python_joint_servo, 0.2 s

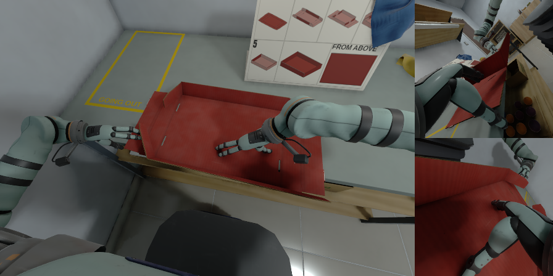R joints 79 55 -76 119 104 -54 -12, 393 -37 775, 1 0 -100, -19 98 -1, 81, tips 11 -32 89, 23 117 86, 0 126 89. L joints -10 54 21 113 146 -83 -51, 357 325 799, 17 -48 -86, -29 81 -51, 81, tips 13 11 103, 18 -90 104, 3 -89 106. Torso joints 147. Base. Head 12 48. Camera 194 17 1237, 44 14 -89, 20 -98 -5
right.servo_j([1.387, 0.967, -1.334, 2.079, 1.814, -0.946, -0.209])
right.gripper.move(0.081)
right.move_thumb(0.011, -0.032, 0.089)
right.move_index(0.023, 0.117, 0.086)
right.move_middle(0.000, 0.126, 0.089)
left.servo_j([-0.180, 0.940, 0.363, 1.978, 2.546, -1.447, -0.895])
left.gripper.move(0.081)
left.move_thumb(0.013, 0.011, 0.103)
left.move_index(0.018, -0.090, 0.104)
left.move_middle(0.003, -0.089, 0.106)
torso.move(0.147)
base.move(0.000, 0.000, 0.000)
head.move(0.207, 0.838)

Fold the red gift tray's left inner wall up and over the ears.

right.servo_j([1.379, 0.960, -1.344, 2.066, 1.794, -0.942, -0.188])
right.gripper.move(0.080)
right.move_thumb(0.012, -0.031, 0.089)
right.move_middle(-0.008, 0.110, 0.100)
left.servo_j([-0.164, 0.924, 0.330, 2.029, 2.483, -1.395, -0.869])
left.move_index(0.018, -0.090, 0.103)
head.move(0.204, 0.838)
